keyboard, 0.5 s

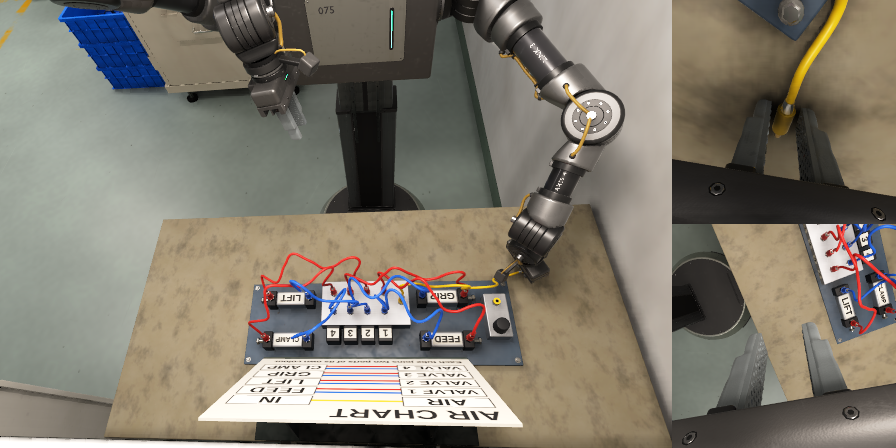R -135 554 534, 20 97 -12, -16 -9 -98, 30. L 400 1032 416, 25 96 9, -36 0 93, 22. Base. Camera 1048, -9 87 49, 99 11 0

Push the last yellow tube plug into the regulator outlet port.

L> x22
